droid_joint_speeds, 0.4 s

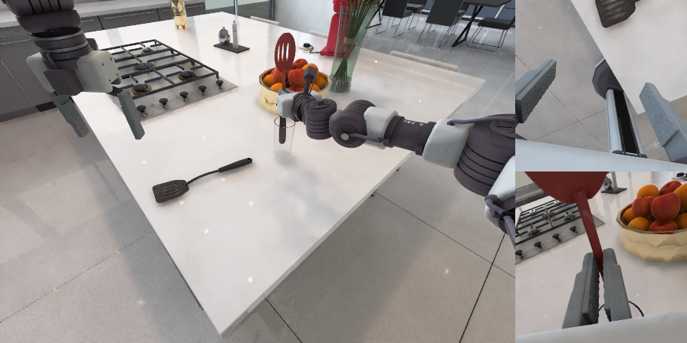R joints 92 25 -103 81 -1 -34 100, 807 -22 222, 92 37 -15, 37 -93 0, 8. L joints -33 146 43 90 -82 44 130, 493 321 279, 0 0 -100, 0 -100 0, 104. Torso joints 728. Head 4 44. Camera 139 7 533, 71 5 -70, 7 -100 0

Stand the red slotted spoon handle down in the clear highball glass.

[-0.11, -0.06, -0.04, -0.13, 0.09, 0.06, -0.05, 1.00, 0.00, 0.00, 0.00, 0.00, 0.00, 0.00, 0.00, 0.00, 0.000, 0.00, 0.00]
